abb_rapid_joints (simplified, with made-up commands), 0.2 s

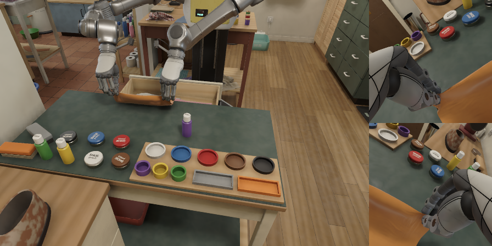R joints 52 60 -40 79 -117 62 -152, 738 -332 878, 0 9 -100, 100 -2 0, 0, tips 18 44 132, 25 59 134, 7 60 135, -12 56 132. L joints 102 18 -111 80 64 -48 103, 744 -122 876, 0 -9 -100, -100 2 0, 0, tips 17 -40 136, 25 -53 135, 6 -53 137, -11 -51 132. Torso joints 650. Base. Camera 1506 62 1376, -77 -11 -63, -15 99 0
T_ROB_R: MoveAbsJ [51.9,60.5,-40.4,78.8,-116.8,61.6,-151.9], v10, fine, tool0;
T_ROB_R: g_MoveTo 0.0;
T_ROB_R: Set_thumb [17.6,43.7,132.4];
T_ROB_R: Set_index [24.8,58.8,134.3];
T_ROB_R: Set_middle [6.8,59.7,134.7];
T_ROB_R: Set_ring [-11.7,55.8,131.5];
T_ROB_L: MoveAbsJ [101.6,17.5,-110.7,79.7,64.1,-48.4,102.8], v10, fine, tool0;
T_ROB_L: g_MoveTo 0.0;
T_ROB_L: Set_thumb [16.7,-40.2,135.6];
T_ROB_L: Set_index [25.2,-52.9,135.3];
T_ROB_L: Set_middle [6.0,-52.6,136.6];
T_ROB_L: Set_ring [-11.2,-51.4,131.5];
Set_torso [649.9];
Set_base [0.0,0.0,0.0];

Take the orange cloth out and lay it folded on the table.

T_ROB_R: MoveAbsJ [52.4,58.5,-40.9,75.4,-117.3,60.0,-153.5], v100, fine, tool0;
T_ROB_R: Set_thumb [17.6,49.6,130.3];
T_ROB_R: Set_index [24.2,55.5,133.1];
T_ROB_R: Set_middle [6.7,57.3,133.6];
T_ROB_R: Set_ring [-11.7,55.7,131.5];
T_ROB_L: MoveAbsJ [100.2,16.1,-111.1,75.8,64.5,-47.0,100.9], v100, fine, tool0;
T_ROB_L: Set_thumb [18.7,-56.1,130.6];
T_ROB_L: Set_index [22.9,-44.9,132.7];
T_ROB_L: Set_middle [5.8,-47.2,133.9];
T_ROB_L: Set_ring [-11.2,-52.0,131.5];
Set_base [0.0,0.1,0.0];
